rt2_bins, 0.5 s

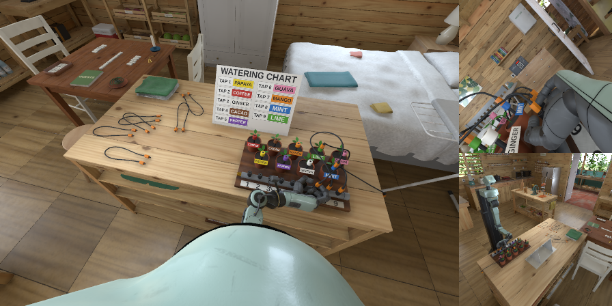R 532 -240 887, 84 -53 -10, -53 -85 3, 14, tips 22 32 128, 24 77 131, 8 52 89, -13 49 80. Base. Camera 101 19 1548, 59 15 -79, 25 -97 0

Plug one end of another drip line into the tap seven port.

0 127 128 131 137 141 127 255 129 130 129 128 128 128 128 128 128 128 128 128 128 128 128
